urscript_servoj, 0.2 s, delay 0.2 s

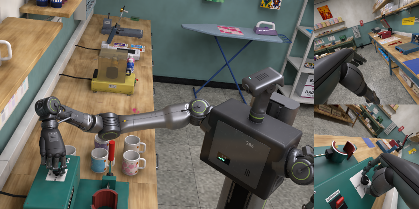R joints 62 47 59 -103 106 122, 754 -431 195, 10 4 -99, 34 94 7, 14, tips 4 33 148, 31 77 150, 8 53 83, -12 48 76, -26 48 68. L joints 27 144 144 86 -61 121, 432 407 381, 43 -5 -90, -61 -75 -25, 114, tips 18 13 147, 25 -124 148, 5 -124 149, -15 -125 145, -33 -123 122. Torso joints 598. Camera 1293 464 1102, -67 -55 -49, -68 72 12
servoj([1.0861, 0.8133, 1.0367, -1.8025, 1.8436, 2.1273]) # right
rq_move(224) # right
set_thumb([0.004, 0.033, 0.148]) # right
set_index([0.031, 0.077, 0.150]) # right
set_middle([0.008, 0.053, 0.083]) # right
set_ring([-0.012, 0.048, 0.076]) # right
set_little([-0.026, 0.048, 0.068]) # right
servoj([0.4730, 2.5088, 2.5127, 1.5083, -1.0654, 2.1138]) # left
rq_move(0) # left
set_thumb([0.018, 0.013, 0.147]) # left
set_index([0.025, -0.124, 0.148]) # left
set_middle([0.005, -0.124, 0.149]) # left
set_ring([-0.015, -0.125, 0.145]) # left
set_little([-0.033, -0.123, 0.122]) # left
set_torso([0.598])

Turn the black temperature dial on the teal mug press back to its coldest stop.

rq_move(242) # right
set_thumb([0.018, 0.041, 0.146]) # right
set_index([0.019, 0.069, 0.148]) # right
set_little([-0.025, 0.048, 0.067]) # right
